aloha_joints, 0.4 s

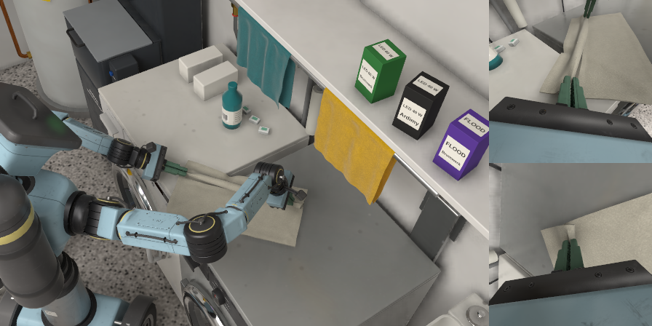R joints 38 116 -52 94 93 -56 89, 298 -718 30, 30 -33 -89, -93 9 -35, 3. L joints 89 -16 -98 84 -139 26 31, 331 -360 29, 16 -90 -40, -94 -1 -35, 4. Torso joints 115. Camera -727 -746 1422, 63 11 -77, 21 -98 3
[1.548, -0.276, -1.706, 1.474, -2.417, 0.445, 0.543, 0.03, 0.661, 2.017, -0.906, 1.640, 1.627, -0.978, 1.548, 0.03, 0.115]

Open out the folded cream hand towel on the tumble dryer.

[1.558, -0.284, -1.712, 1.425, -2.352, 0.427, 0.533, 0.00, 0.603, 1.946, -0.803, 1.583, 1.584, -1.063, 1.554, 0.00, 0.115]
